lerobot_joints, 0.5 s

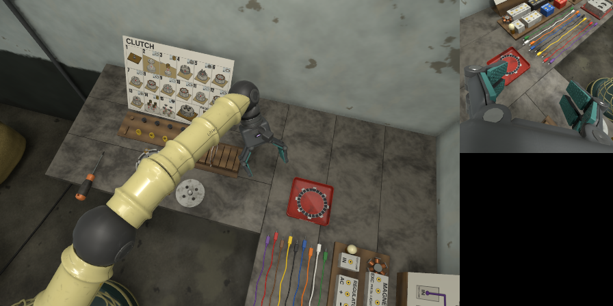R joints 122 10 -7 45 -37 -95 -50, 894 -541 219, -40 -53 -75, -69 71 -14, 104. Torso joints 480. Base. Camera 543 -581 1071, 37 17 -91, 41 -91 0
{"j1.pos": 122.3, "j2.pos": 10.0, "j3.pos": -7.0, "j4.pos": 45.5, "j5.pos": -36.9, "j6.pos": -95.1, "j7.pos": -50.2, "grip.pos": 93, "t1.pos": 480.2, "forward.pos": 0.0, "left.pos": 0.0, "turn_left.pos": 0.0}

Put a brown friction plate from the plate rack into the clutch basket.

{"j1.pos": 120.6, "j2.pos": -5.0, "j3.pos": -9.4, "j4.pos": 56.5, "j5.pos": -52.4, "j6.pos": -90.9, "j7.pos": -61.7, "grip.pos": 93, "t1.pos": 479.5, "forward.pos": 0.1, "left.pos": 0.0, "turn_left.pos": 0.0}
